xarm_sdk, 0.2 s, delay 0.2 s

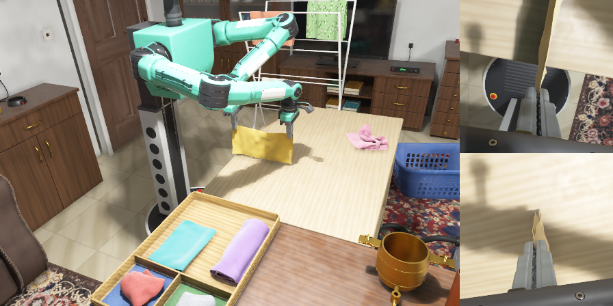R 604 -23 935, 0 4 -100, 1 -100 -4, 2. L 342 -26 934, 0 4 -100, 1 -100 -4, 2. Base. Camera 1076 -1330 1668, -44 74 -51, 88 47 -7
right.set_servo_cartesian([604.5, -22.7, 934.8, -177.6, 0.1, 0.4])
right.set_gripper_position(16)
left.set_servo_cartesian([341.5, -26.3, 934.4, -177.8, 0.0, 0.5])
left.set_gripper_position(15)
base.move(0.0, 0.0, 0.0)

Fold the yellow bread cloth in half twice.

right.set_servo_cartesian([588.6, 12.2, 944.9, -176.1, 0.5, 0.4])
right.set_gripper_position(4)
left.set_servo_cartesian([325.4, 9.7, 944.4, -176.3, 0.3, 0.5])
left.set_gripper_position(6)
